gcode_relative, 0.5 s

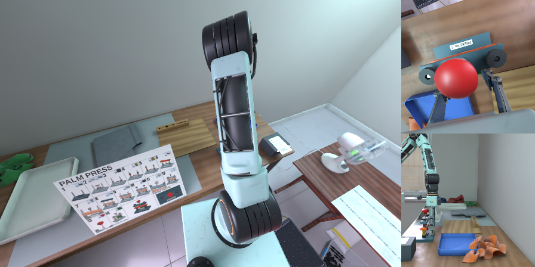R 429 -163 79, 0 0 -100, -19 98 0, 69. Base. Camera -6 119 736, 62 -13 -78, -21 -98 0

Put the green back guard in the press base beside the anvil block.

G91 G1 X0.0 Y0.0 Z0.0 A0.0 B0.0 C0.0 S87.1
